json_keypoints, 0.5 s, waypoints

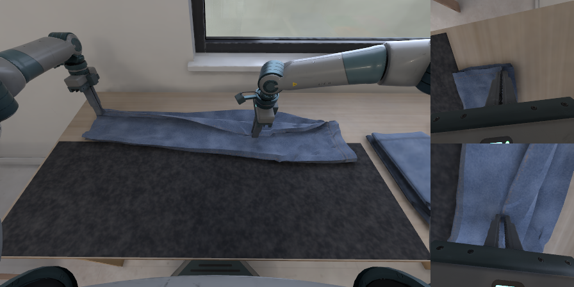R 604 -156 26, 10 0 -99, 99 0 10, 12. L 718 502 36, -17 0 -99, 99 0 -17, 3. Base. Head 0 52. Camera 132 1 557, 62 0 -79, 0 -100 0
{"right": {"points": [592.1, -156.0, 145.1, 588.6, -156.4, 24.2, 620.1, -156.5, 27.4]}, "left": {"points": [738.3, 502.2, 154.6, 729.3, 502.0, 34.4, 706.4, 501.9, 38.3]}, "base": [0.0, 0.0, 0.000], "head": [0.002, 0.900]}

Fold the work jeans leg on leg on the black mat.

{"right": {"points": [590.8, -156.7, 144.8, 590.5, -157.1, 24.1, 615.4, -157.2, 26.7]}, "left": {"points": [738.3, 502.0, 154.7, 730.2, 501.9, 34.3, 705.4, 501.8, 38.6]}, "base": [0.1, 0.0, 0.000]}
